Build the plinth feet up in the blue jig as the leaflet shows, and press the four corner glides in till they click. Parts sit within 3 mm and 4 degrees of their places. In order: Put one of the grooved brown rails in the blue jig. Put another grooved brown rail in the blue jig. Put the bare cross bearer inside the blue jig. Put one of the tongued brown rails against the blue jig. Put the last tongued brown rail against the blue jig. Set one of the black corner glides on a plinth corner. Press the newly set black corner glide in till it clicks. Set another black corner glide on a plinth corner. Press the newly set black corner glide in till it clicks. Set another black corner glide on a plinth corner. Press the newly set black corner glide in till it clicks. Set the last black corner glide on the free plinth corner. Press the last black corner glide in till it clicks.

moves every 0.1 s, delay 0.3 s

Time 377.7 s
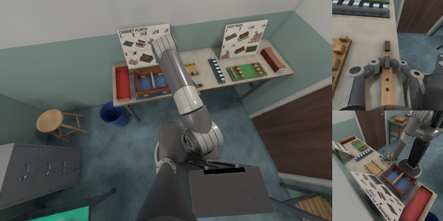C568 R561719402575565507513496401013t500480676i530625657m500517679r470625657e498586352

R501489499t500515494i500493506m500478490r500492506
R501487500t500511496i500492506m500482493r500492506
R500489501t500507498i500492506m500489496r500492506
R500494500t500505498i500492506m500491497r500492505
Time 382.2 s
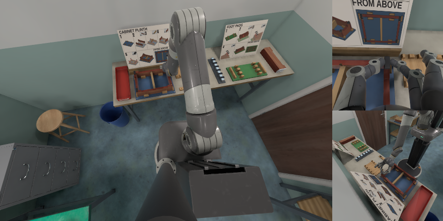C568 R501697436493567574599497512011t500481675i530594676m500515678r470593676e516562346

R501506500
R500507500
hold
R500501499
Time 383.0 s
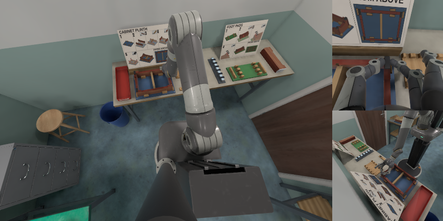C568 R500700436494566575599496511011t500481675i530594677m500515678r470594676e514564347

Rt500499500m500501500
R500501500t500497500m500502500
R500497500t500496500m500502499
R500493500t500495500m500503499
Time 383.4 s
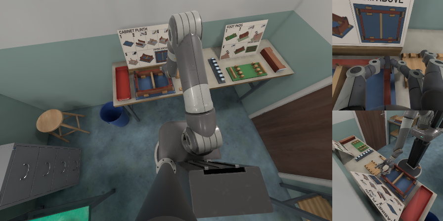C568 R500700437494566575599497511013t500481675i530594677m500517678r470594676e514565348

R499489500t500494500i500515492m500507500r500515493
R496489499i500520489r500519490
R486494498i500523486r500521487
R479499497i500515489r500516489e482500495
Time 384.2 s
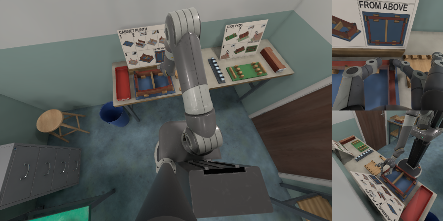C568 R494697435494566575599497512028t500473675i530620661m500525678r470620661e509562344

R500508499e500505504
Rm500502501r500502498e501504503
Ri500502498r500503497
R500507499m500503502
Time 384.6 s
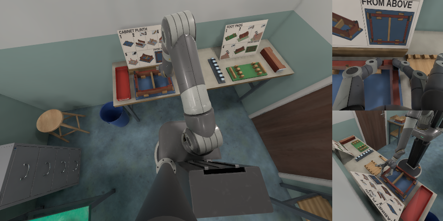C568 R494699436494565576599496511027t500473675i530624658m500523677r470623659e508564346

R500505499
R500494499r500504496
R502483499m500503502
R509475497499504501500m500501501
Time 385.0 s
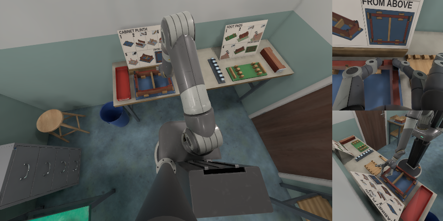C568 R494699436494565576599495511027t500473675i530623659m500524677r470622659e508564346

R517478493499509502500m500499500
R523488490498513502500
R529498488498517501500m500499499e483494488
R532501487498518501500e479498489
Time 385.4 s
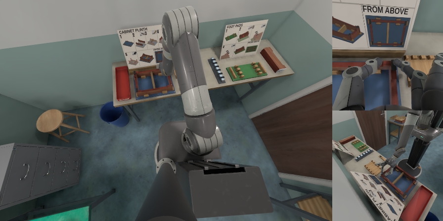C568 R496691435497566575600497507030t500473675i530623659m500526679r470622659e509556340

R532501486498518501500e481499490
R533501486498519501500e481500490
R533501487498519500500e480502491
R533501487497519500500e478503491
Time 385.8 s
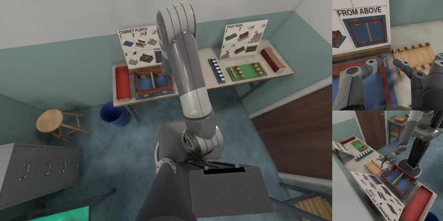C568 R511690428515569571598500479029t500473675i530623659m500525678r470622659e503554336

R533501486497519501500e475506491
R533501486498519501500e473509491
R533501487498518500500e470514492
R528501489498516500500e470516492
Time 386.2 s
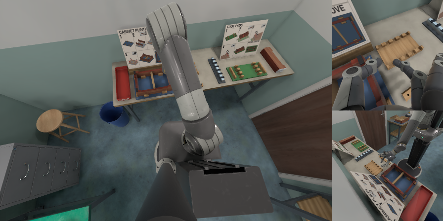C568 R524690423531572563590501456029t500473675i530623659m500525678r470622659e495555332

R523501492498514500500e479513496
R522501493498512500500e497505503
R527502490498514501500e524494512
R532502488498517501500e540488516
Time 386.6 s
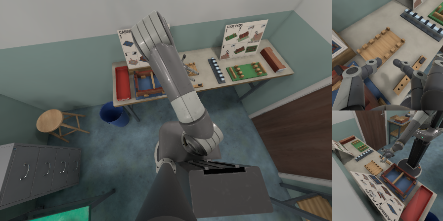C568 R537690418544574551576500435029t500473675i530623659m500525678r470622659e486560330

R535501487498518501500e539490516
R533500487497519501500e535494514
R532501488497519501500e531497513
R533502488498518502500
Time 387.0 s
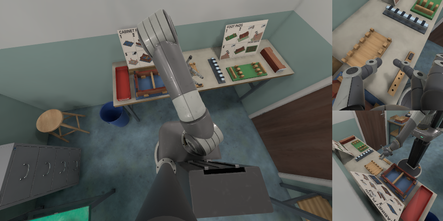C568 R549691414553576538559500419029t500473675i530623659m500525678r470622659e498556335

R532502489498518502500
R528502490497518501500
R524507491498515501500
R520515493499511501500
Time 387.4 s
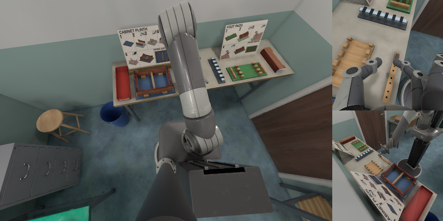C568 R565692408560578517531498405029t500473675i530623659m500525678r470622659e511556341

R514526495499506500500
R508535497
R502533499
R500525500
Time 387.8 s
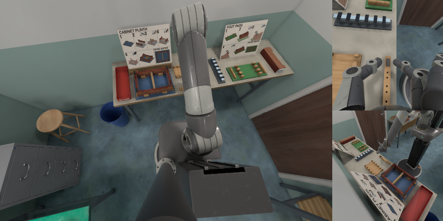C568 R574698405561579504513495401029t500473675i530623659m500525678r470622659e517562347

R500512500
hold
R500500499
hold
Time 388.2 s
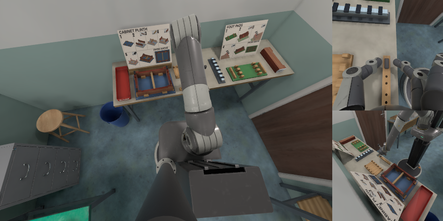C568 R575709405561579504513495401029t500473675i530623659m500525678r470622659e515571352

R500501500
R500509500
R501518500
R501520500
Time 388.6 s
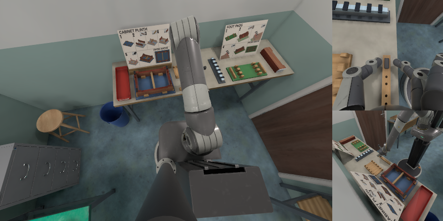C568 R575710405561579505514495401029t500473675i530623659m500525678r470622659e515571352

R500517501500500501500t500502500i500502498m500497500r500503498
R500510500t500504500m500495500
R500504499
Rt500504500m500495500
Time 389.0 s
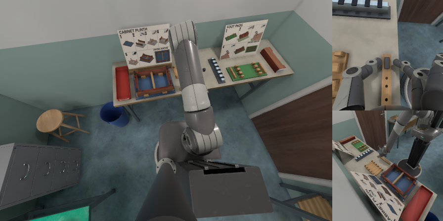C568 R575717405561579504514495401028t500473675i530623659m500525678r470623659e515577355

Rt500504500m500495500
Rt500504501m500495500
Rt500504501m500495500
Rt500499500m500495500
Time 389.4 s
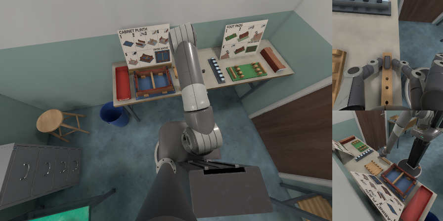C568 R575718405560580504514495401017t500478675i530622659m500518678r470624657e515578355

Rt500503499i500502498m500494498r500499501
Rt500508496i500499501m500488494r500494505
R500495500t500513495i500495504m500482491r500493506
R500489500t500513495i500492506m500482492r500492506
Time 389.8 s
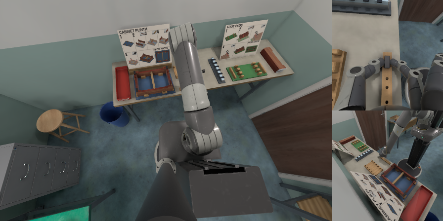C568 R575718405560580504514495401013t500479676i530622660m500515678r470624657e515578355

R500487500t500511496i500491507m500483493r500492506
R501489500t500507498i500492506m500490496r500492506e498493496
R501493501t500505498i500492505m500492497r500492505e498496497
Ri500496502r500492505
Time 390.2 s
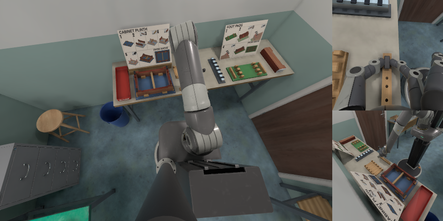C568 R575714405560580505514495401010t500481675i530613667m500514677r470614665e515575354

Ri500497502m500491497r500492505
Rt500506498i500494503r500492505
R500498499r500492504
R498489499500498500500i500496502r500493503
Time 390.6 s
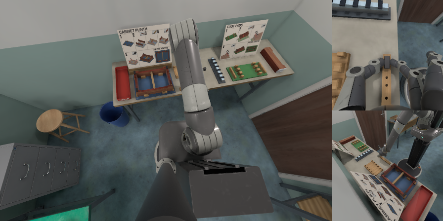C568 R575713405560580504514495401011t500480675i530607671m500515678r470604672e515573353

R496477498500494500500i500496502r500495502
R491463497500491501500
R487456496500489501500
R483464496500487501500t500507498i500497501m500489496r500499501
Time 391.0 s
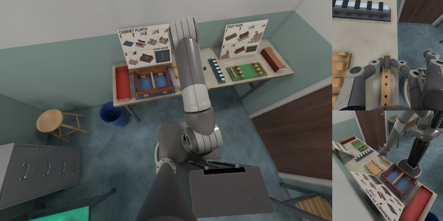C568 R574708404560580507518495402011t500480675i530601674m500515678r470597675e514569350

R480479495500485501500t500509497m500486494
R478490495500483500500t500510496i500497501m500484493
R477495496500483500500t500511496m500482493r500499500
R477497496500484500500t500510497m500485494
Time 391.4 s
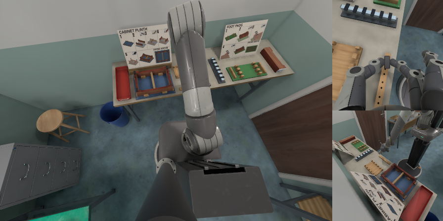C568 R566692402555581521541496409011t500481675i530596676m500515678r470595676e512553339

R478498496500485500500t500511496m500483493e459504483
R479499495500487500500t500507497i500499500m500488495r500499500e464505484
R482499495500489499500t500505498m500491497e490496490
R487499497500491500500e513488496
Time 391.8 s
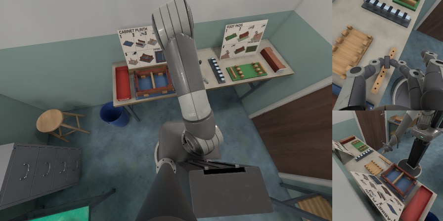C568 R555691400548581534562496421010t500481675i530595676m500515678r470594676e498552331

R489499498500491500500t500507498m500489496r500501500
R485499498500490500500t500509497i500501500m500486494
R478499496500486500500t500511496m500484493
R474498495500483500500t500512496m500482492
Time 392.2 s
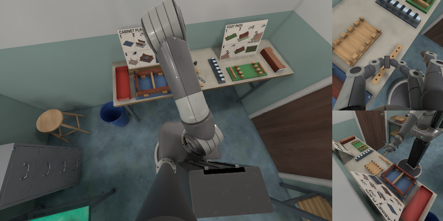C568 R549691398544581539571496430011t500480675i530594676m500515678r470594676e498549328

R473497495500482501500t500513495m500480491
R471497495500481501500m500479491
R471498495500481501500
R473498494500482501500
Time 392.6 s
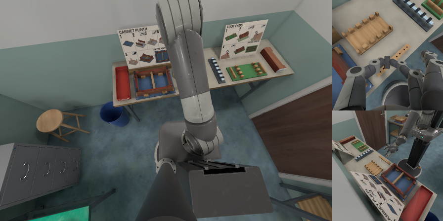C568 R539690396534581549586495449010t500481675i530595676m500515678r470594676e508543327

R473498494500482501500
R472498494500481501500
R472498495500481500500
R474499496500482500500
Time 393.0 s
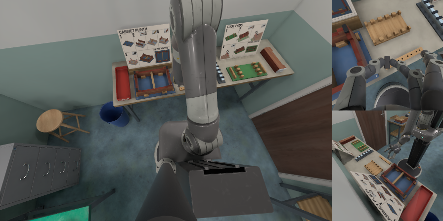C568 R525689393516581557598496478010t500481675i530595676m500514678r470594676e516540325

R478499497500482501500
R482502497500484501500
R486509497500489501500
R488515498499495501500
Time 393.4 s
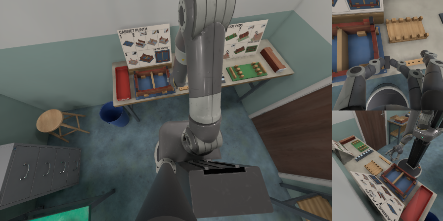C568 R514688391500580559600495506010t500481675i530595676m500514678r470594676e521538325

R492518499499498500500t500510496i500499500m500483493
R498517500t500506498m500490496r500499500
R501509500t500505498m500491496
hold
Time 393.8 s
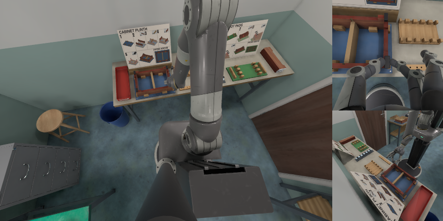C568 R510695390496581558599495513010t500481675i530594676m500515678r470594676e522542330

Rr500501500
Ri500501500m500491497
hold
R500501500
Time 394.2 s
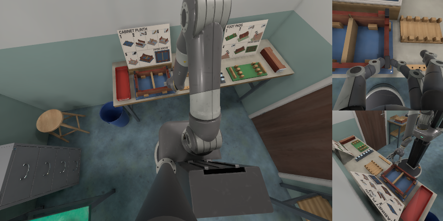C568 R510696390496581559599496513011t500480675i530594676m500515678r470594676e522544332

R500503500
R499504501
R500505501
R500506500
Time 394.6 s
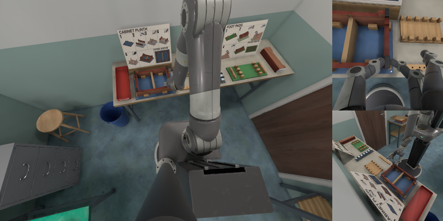C568 R510697390496581559599496513011t500481675i530595676m500515678r470595676e522545333

R500506500
R500504500
hold
hold
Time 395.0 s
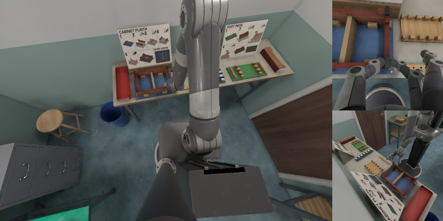C568 R510700390496581558599496513011t500481675i530595676m500515678r470595676e521547335

R500500500t500505498m500491497
R500501500t500502499m500496498
Rt500499500m500501500
R500499499t500498500m500502500
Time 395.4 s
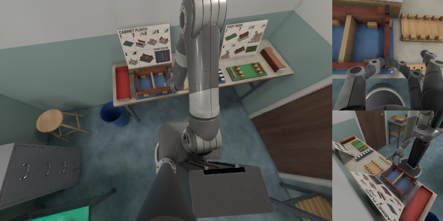C568 R510700390496581559599496513011t500481675i530595676m500515678r470595676e521547335

R500495499t500497500m500503500
R500491499t500496500m500504500
R499489499t500494500i500511494m500507500r500511494
R496489499t500496500i500519489r500517491
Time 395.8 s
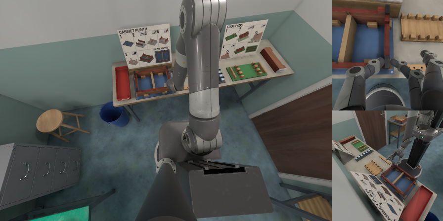C568 R510699390496581559599496513017t500478675i530595676m500518678r470595676e522547335

R487494498i500520488r500519488
R480499496t500499500i500518488r500516489
R485504498i500511492r500513490e484504500
R495507500i500507494
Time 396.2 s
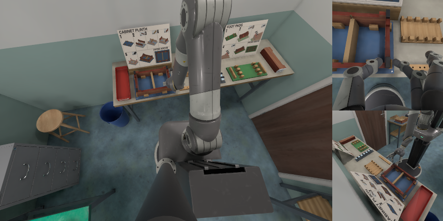C568 R507695390496581559599496513027t500474676i530612667m500524678r470610668e520543331

R500509500r500505496
R501509500i500504496r500503498
R500508499m500502501
R499508499499501501500m500503502
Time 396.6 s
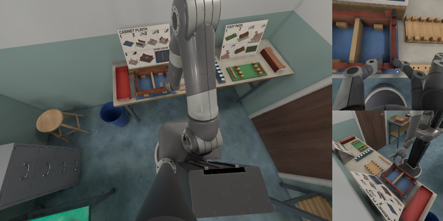C568 R503697389496581559599495513027t500473676i530621661m500523677r470623658e516545332

Ri500503497
R499507498499500501500m500504503
hold
Ri500503497m500505503
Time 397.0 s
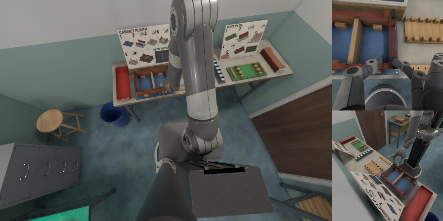C568 R503698390497580560599495513026t500473676i530620661m500523676r470625657e515546333

R500506499m500505503
R500498499i500503497m500505504
R501488500t500494500i500503497m500511504
R506475503500498502500t500486500i500503497m500520502
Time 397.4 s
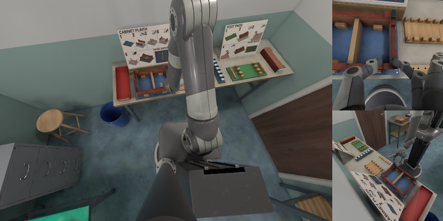C568 R503698390497580560599495513027t500473676i530619662m500523677r470624657e515546333

R512466504502495502500t500479500i500503497m500520498
R520466508504493503500t500474500m500521498
R525470512505492503500t500477500i500505496m500517498
R527473512505491503500t500485500
